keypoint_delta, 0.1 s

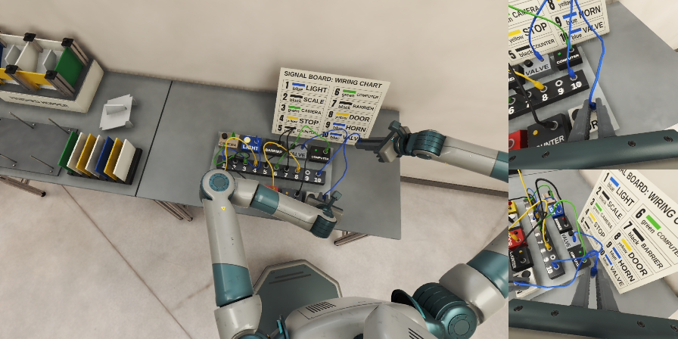R 394 952 456, -41 82 40, 69 0 72, 12. L 270 1083 288, 24 80 54, 91 0 -41, 13. Base. Camera 1157, 0 94 35, 100 0 0

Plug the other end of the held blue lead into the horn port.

R500500501509501508492501490 L500514501488502503511502493 B500500500
